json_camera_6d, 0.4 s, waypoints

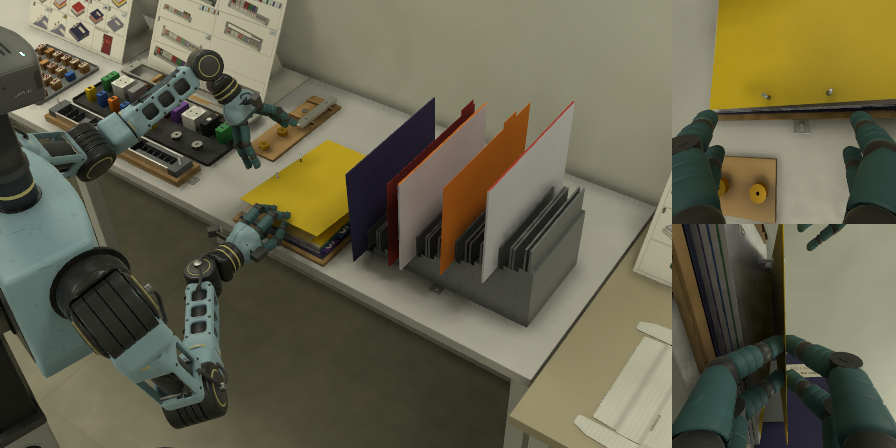R -117 -17 1748, 62 -56 54, -6 -73 -68, 0, tips 18 -5 130, 19 5 130, -19 6 130, -19 -5 130. L -146 -180 1877, 58 69 43, -58 72 -38, 112, tips 19 66 131, 19 -66 131, -19 -66 131, -19 66 131. Base. Camera 1211, -7 -74 -67
{"right": {"position": [-0.117, -0.017, 1.748], "rotation": [-0.780, -0.390, 0.490, -0.064, -0.729, -0.682], "gripper": 0.000, "thumb": [0.018, -0.005, 0.130], "index": [0.019, 0.005, 0.130], "middle": [-0.019, 0.006, 0.130], "ring": [-0.019, -0.005, 0.130]}, "left": {"position": [-0.146, -0.180, 1.877], "rotation": [0.569, 0.028, -0.822, -0.580, 0.722, -0.378], "gripper": 0.112, "thumb": [0.019, 0.066, 0.131], "index": [0.019, -0.066, 0.131], "middle": [-0.019, -0.066, 0.131], "ring": [-0.019, 0.066, 0.131]}, "base": [0.000, 0.000, 0.000]}

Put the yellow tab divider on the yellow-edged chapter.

{"right": {"position": [-0.118, -0.017, 1.748], "rotation": [-0.779, -0.392, 0.490, 0.012, -0.790, -0.613], "gripper": 0.000, "thumb": [0.018, -0.004, 0.130], "index": [0.019, 0.006, 0.130], "middle": [-0.019, 0.005, 0.130], "ring": [-0.019, -0.005, 0.131]}, "left": {"position": [-0.145, -0.181, 1.876], "rotation": [0.571, 0.030, -0.820, -0.585, 0.716, -0.381], "gripper": 0.112, "thumb": [0.019, 0.066, 0.131], "index": [0.019, -0.066, 0.131], "middle": [-0.019, -0.066, 0.131], "ring": [-0.019, 0.066, 0.131]}, "base": [0.000, 0.000, 0.000]}
